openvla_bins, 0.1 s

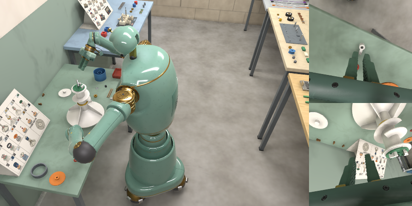R -471 -228 1672, -46 87 19, 70 49 -52, 20. L -409 309 1473, 0 73 68, 1 68 -73, 12. Base. Camera 1992, 0 -73 -69

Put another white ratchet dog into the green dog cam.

128 128 128 128 128 128 47 128 130 130 128 128 130 37 128 128 128
